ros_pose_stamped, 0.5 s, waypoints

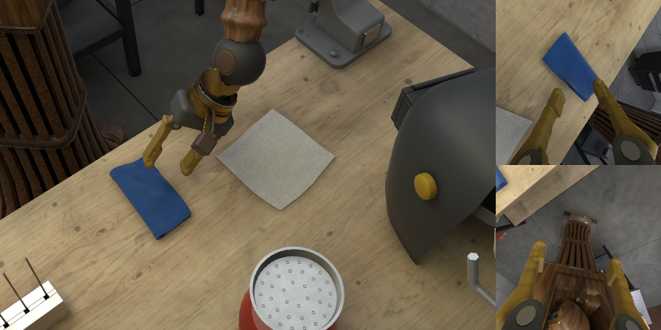R 295 50 1160, 0 0 -100, 0 -100 0, 100. L 377 425 968, 26 -47 -84, 20 -83 53, 49. Camera 869 545 1711, -55 0 -83, -6 100 4
right_pose: {position: {x: 0.2946, y: 0.0496, z: 1.1598}, orientation: {x: 1.000, y: 0.001, z: -0.001, w: 0.002}}
right_gripper: {position: 0.1000}
left_pose: {position: {x: 0.3773, y: 0.4255, z: 0.9677}, orientation: {x: 0.950, y: 0.132, z: 0.103, w: 0.264}}
left_gripper: {position: 0.0491}

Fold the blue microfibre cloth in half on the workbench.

right_pose: {position: {x: 0.2941, y: 0.0497, z: 1.1599}, orientation: {x: 1.000, y: 0.001, z: -0.001, w: 0.001}}
left_pose: {position: {x: 0.3924, y: 0.4076, z: 0.9830}, orientation: {x: 0.967, y: -0.230, z: 0.040, w: 0.099}}
left_gripper: {position: 0.0599}
